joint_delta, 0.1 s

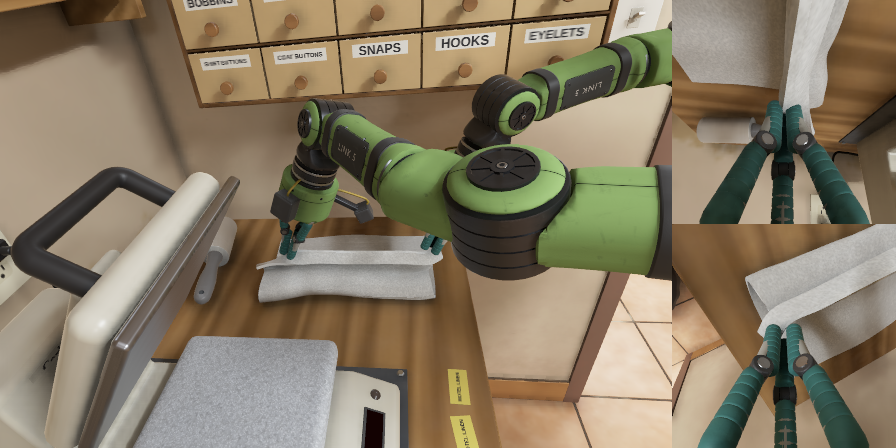R joints 88 -14 -97 55 -94 62 -77, 526 212 961, 22 32 -92, 47 79 38, 7. L joints 80 32 -75 45 58 -78 92, 681 385 961, 29 27 -92, -95 23 -23, 5. Torso joints 755. Camera 191 610 1363, 69 -45 -56, -61 -79 -11

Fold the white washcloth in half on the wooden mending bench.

R495505498481502501491493 L496485492496486530469495
